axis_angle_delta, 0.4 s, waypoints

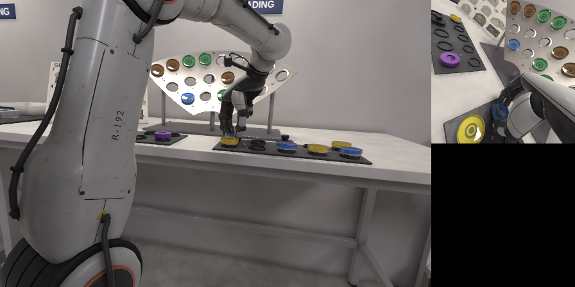R 619 -104 886, 0 0 -100, 82 58 0, 46, tips 22 32 176, 34 99 178, 9 100 177, -14 57 89, -30 56 80. Base. Camera -144 -202 1007, 96 20 -21, 21 -98 5

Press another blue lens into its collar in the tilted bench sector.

position: 0.1 0.1 1.1; rotation: 0.43 -0.90 0.02 0.8; gripper: 3.1; thumb: 0.3 3.7 -1.1; index: -0.3 -2.0 -0.5; middle: 0.0 -1.9 -0.6; ring: 0.0 0.1 -0.7; little: 0.0 0.2 -0.6
